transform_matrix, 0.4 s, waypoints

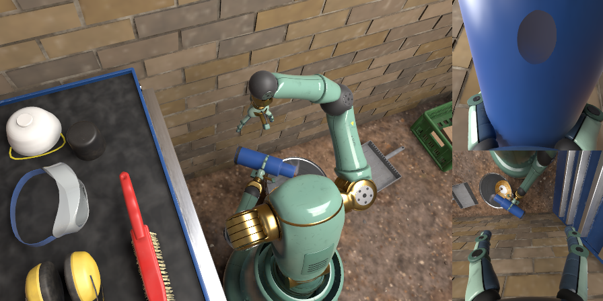R 353 59 887, 0 0 -100, 0 100 0, 83, tips 0 -50 96, 0 49 97. L 459 -102 355, 71 -71 0, -6 -6 -100, 56, tips 0 40 92, 0 -27 96. Camera -103 346 1741, 42 -19 -89, -35 -94 4
right matrix: -1.000 0.000 -0.005 0.353 0.000 1.000 -0.002 0.059 0.005 -0.002 -1.000 0.887; gripper: 0.083; thumb: 0.000 -0.050 0.096; index: 0.000 0.049 0.097
left matrix: -0.705 -0.060 0.706 0.459 -0.704 -0.060 -0.708 -0.102 0.085 -0.996 0.000 0.355; gripper: 0.056; thumb: 0.000 0.040 0.092; index: 0.000 -0.027 0.096

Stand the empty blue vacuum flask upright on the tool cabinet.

left matrix: -0.707 -0.041 0.706 0.459 -0.706 -0.034 -0.708 -0.102 0.053 -0.999 -0.005 0.357; gripper: 0.041; thumb: 0.000 -0.008 0.078; index: 0.000 0.020 0.062
